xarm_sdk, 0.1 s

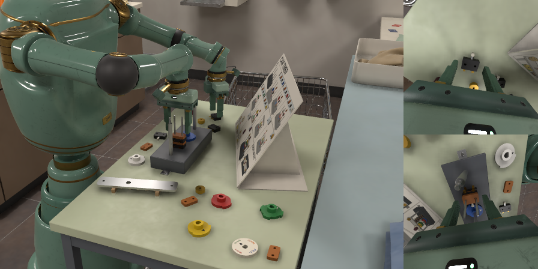R 411 -38 103, 0 1 -100, -100 7 0, 52. L 443 286 31, 0 0 -100, 60 -80 0, 57. Base. Camera 814 -1149 662, -26 86 -44, 96 29 0
right.set_servo_cartesian([410.8, -38.2, 103.5, 179.9, 0.5, -94.2])
right.set_gripper_position(406)
left.set_servo_cartesian([443.1, 285.6, 31.4, 179.9, 0.1, 36.9])
left.set_gripper_position(444)
base.move(0.0, 0.0, 0.0)

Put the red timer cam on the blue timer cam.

right.set_servo_cartesian([410.9, -39.0, 133.0, 179.9, 0.3, -94.2])
left.set_servo_cartesian([443.0, 285.6, 31.5, 179.9, 0.1, 36.9])
